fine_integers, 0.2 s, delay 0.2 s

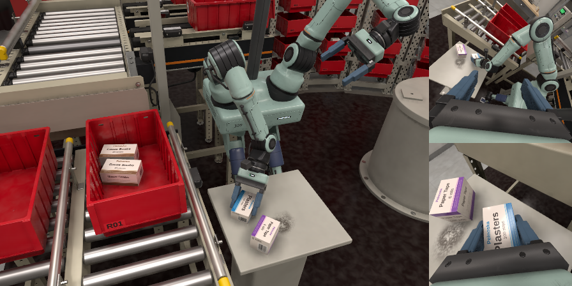R 407 -236 20, 54 -48 -70, -66 -75 0, 62. L 302 67 415, -5 -83 -55, -91 -19 37, 94. Camera 1016 -524 787, -76 23 -60, 29 96 0
40671,-23613,1995,24915,-9485,10516,6207,30205,6662,41511,18439,-12302,5958,9400

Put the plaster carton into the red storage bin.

40689,-23542,6764,24931,-9470,10526,5226,30201,6668,41511,18439,-12302,5958,9400
